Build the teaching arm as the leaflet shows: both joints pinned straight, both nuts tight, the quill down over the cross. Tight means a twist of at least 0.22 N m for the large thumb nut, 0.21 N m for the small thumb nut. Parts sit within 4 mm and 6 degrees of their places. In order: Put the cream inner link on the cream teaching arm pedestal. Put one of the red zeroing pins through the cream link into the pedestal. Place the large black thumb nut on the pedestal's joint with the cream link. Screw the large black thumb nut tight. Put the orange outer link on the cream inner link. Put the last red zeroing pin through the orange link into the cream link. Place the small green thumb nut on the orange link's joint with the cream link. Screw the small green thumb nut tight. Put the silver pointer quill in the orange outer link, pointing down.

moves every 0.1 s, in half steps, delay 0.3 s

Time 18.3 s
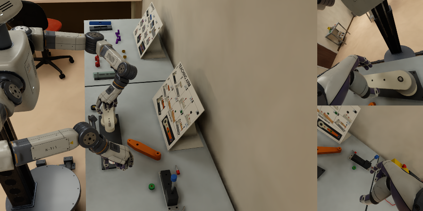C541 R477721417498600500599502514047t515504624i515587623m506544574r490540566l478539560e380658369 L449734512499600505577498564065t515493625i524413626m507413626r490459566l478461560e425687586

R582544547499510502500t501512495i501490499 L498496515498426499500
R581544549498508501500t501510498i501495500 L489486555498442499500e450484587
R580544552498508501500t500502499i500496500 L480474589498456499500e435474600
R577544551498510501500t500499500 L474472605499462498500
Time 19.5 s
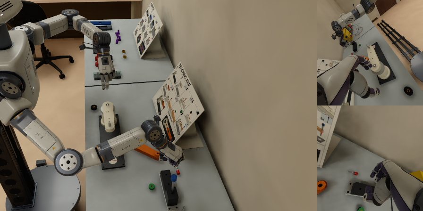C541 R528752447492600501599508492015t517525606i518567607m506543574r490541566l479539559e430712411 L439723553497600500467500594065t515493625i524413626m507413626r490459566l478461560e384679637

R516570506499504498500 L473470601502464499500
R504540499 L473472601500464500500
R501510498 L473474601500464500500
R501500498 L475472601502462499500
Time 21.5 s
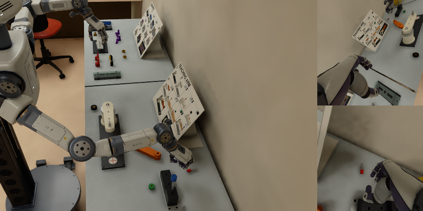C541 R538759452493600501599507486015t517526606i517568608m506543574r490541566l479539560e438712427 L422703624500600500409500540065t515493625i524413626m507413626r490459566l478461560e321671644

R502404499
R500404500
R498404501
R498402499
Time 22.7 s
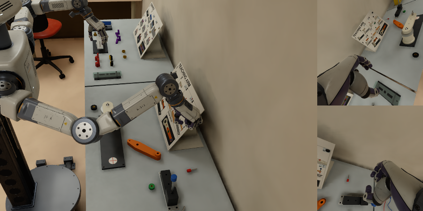C541 R538700452493600502599507486015t517526606i517568608m506543574r490541566l479539560e447685426 L422703624500600500409500540065t515493625i524413626m507413626r490459566l478461560e321671644

hold
B500499501
B500495510
B500486527
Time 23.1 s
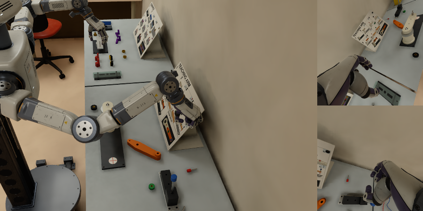C541 R538697452493600501599507486015t517526606i517568608m506543574r490541566l479539560e447684427 L423703624500600500409500540065t515493625i524413626m507413626r490459566l478461560e321671644

B500477544
B499470555
B498468560
B497470557
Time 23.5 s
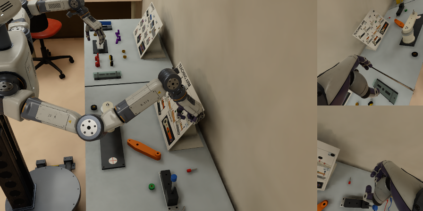C541 R540697457493600501599507490015t517526606i517568608m506543574r490541566l479539560e450684428 L419703625500600500407500537065t515493625i524413626m507413626r490459566l478461560e317671640

B496477546
B497485529
B499494512
hold
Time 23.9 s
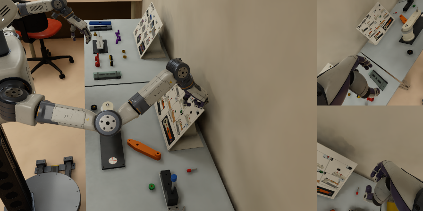C541 R548697481492600500599508509015t517526606i517568608m506543574r490541566l479539560e464684436 L397703622500600500402500519065t515493625i524413626m507413626r490459566l478461560e296671621

hold
hold
hold
hold
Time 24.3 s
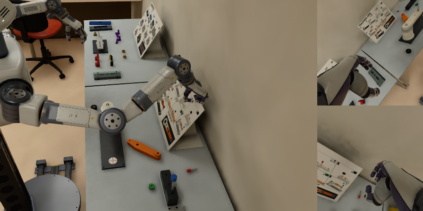C541 R549697486493600499599507512015t517526606i517568608m506543574r490541566l479539560e467684438 L392703622500600500401500515065t515493625i524413626m507413626r490459566l478461560e289671615

hold
hold
R500504500500502500500
R503524489504516499500
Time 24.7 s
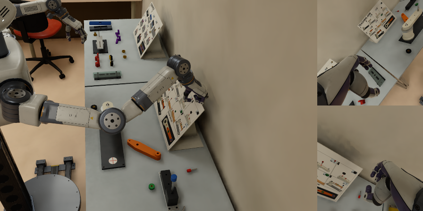C541 R548697486493600500599507512015t517526606i517568608m506543574r490541566l479539560e467684438 L392703622500600500401500515065t515493625i524413626m507413626r490459566l478461560e290671615

R505548476508530498500
R504562470508534500500
R501564468508536500500
R501560468508536498500
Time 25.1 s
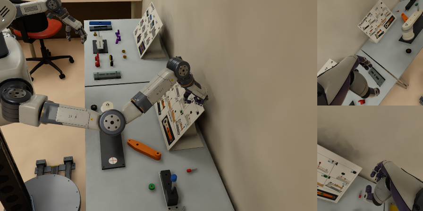C541 R549701484493600502600507504015t517526606i517568608m506543574r490541566l479539560e467685437 L392703622500600500401500515065t515493625i524413626m507413626r490459566l478461560e290671615

R501558468507536496500
R501556466507536496500
R501558466509536495500
R501560468508536493500
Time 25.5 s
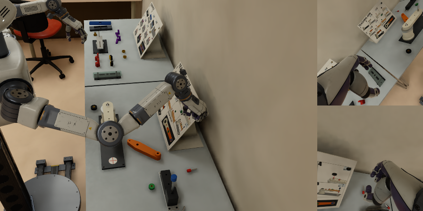C541 R550714478496599510597506478015t517526606i517568608m506543574r490541566l479539560e465695432 L392703622500600500401500515065t515493625i524413626m507413626r490459566l478461560e290671615

R501562468507536494500
R499560469505536494500
R499558469505536494500
R499560469507536494500e487524491
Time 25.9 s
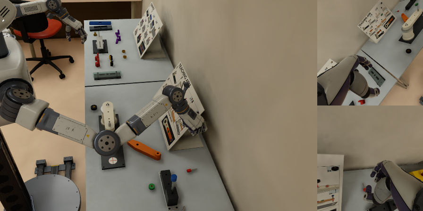C541 R550725471503599516590505456015t517526606i517568608m506543574r490541566l479539560e461703428 L392703622500600500401500515065t515493625i524413626m507413626r490459566l478461560e290671615

R499560469506536492500
R499560469504536493500
R498560471502536493500
R499558475502536491500
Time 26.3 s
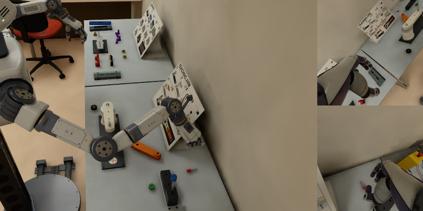C541 R551740464513597518572503431015t517526606i517568608m506543574r490541566l479539560e458709426 L392703622500600500401500515065t515493625i524413626m507413626r490459566l478461560e290671615

R500562477502536491500
R500564479502536491500
R500566485502534493500
R500568494502526493500
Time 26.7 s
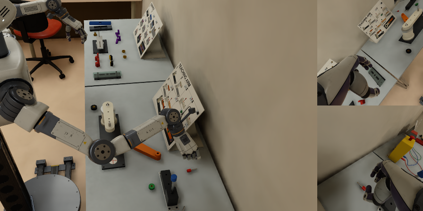C541 R551752457524596516551502414015t517526606i517568608m506543574r490541566l479539560e455715427 L392703622500600500401500515065t515493625i524413626m507413626r490459566l478461560e290671615

R500566500501518496500
R498544501499510498500
hold
hold
